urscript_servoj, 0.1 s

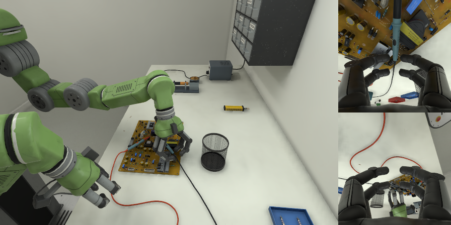R joints 2 -17 90 60 128 161 -25, 511 -138 86, 23 30 -93, -79 61 0, 20, tips 18 -18 130, 18 18 131, -18 18 131, -18 -18 131. L joints -10 28 58 22 153 117 10, 671 41 18, 19 -25 -95, 80 60 0, 19, tips 18 18 130, 18 -17 130, -18 -18 131, -18 18 131. Torso joints 582. Camera 720 -398 504, -12 82 -56, 99 11 -4
servoj([0.0388, -0.3047, 1.5686, 1.0445, 2.2426, 2.8133, -0.4296]) # right
rq_move(215) # right
set_thumb([0.018, -0.018, 0.130]) # right
set_index([0.018, 0.018, 0.131]) # right
set_middle([-0.018, 0.018, 0.131]) # right
set_ring([-0.018, -0.018, 0.131]) # right
servoj([-0.1719, 0.4940, 1.0146, 0.3864, 2.6725, 2.0385, 0.1706]) # left
rq_move(217) # left
set_thumb([0.018, 0.018, 0.130]) # left
set_index([0.018, -0.017, 0.130]) # left
set_middle([-0.018, -0.018, 0.131]) # left
set_ring([-0.018, 0.018, 0.131]) # left
set_torso([0.582])

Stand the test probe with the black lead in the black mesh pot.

servoj([0.0384, -0.3030, 1.5675, 1.0435, 2.2426, 2.8129, -0.4292]) # right
rq_move(214) # right
set_thumb([0.018, -0.018, 0.131]) # right
set_index([0.018, 0.018, 0.130]) # right
set_middle([-0.018, 0.018, 0.130]) # right
set_ring([-0.018, -0.018, 0.130]) # right
servoj([-0.1712, 0.4918, 1.0132, 0.3880, 2.6750, 2.0353, 0.1714]) # left
rq_move(229) # left
set_thumb([0.018, 0.013, 0.130]) # left
set_index([0.018, -0.014, 0.131]) # left
set_middle([-0.018, -0.014, 0.131]) # left
set_ring([-0.018, 0.014, 0.131]) # left
